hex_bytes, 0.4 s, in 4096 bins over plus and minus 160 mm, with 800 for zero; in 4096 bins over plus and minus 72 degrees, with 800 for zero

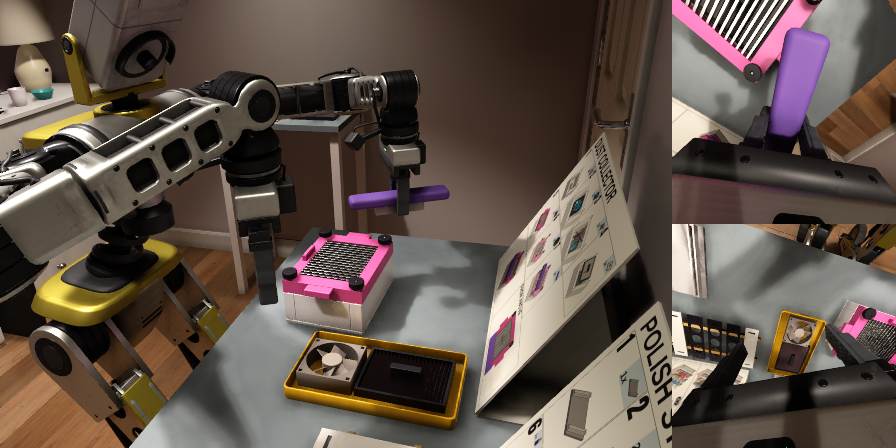R -106 346 617, 0 100 0, -16 0 99, 110. L 94 417 962, 1 100 0, -14 0 99, 37. Base. Camera 1351, -2 43 90, 100 6 0

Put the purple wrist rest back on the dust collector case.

800800800800800800009A3474C7F3804801658B8B800800800
